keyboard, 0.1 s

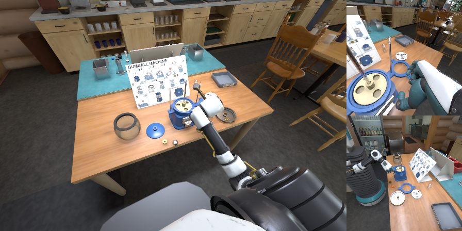R 162 536 506, -33 88 34, 73 0 69, 31, tips 16 15 107, 16 79 108, 6 43 75, -10 40 66, -22 39 59. Base. Head -25 48. Camera 711, 1 77 64, 100 -2 0

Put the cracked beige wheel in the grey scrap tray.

> a18 f1 w10 i1 q1
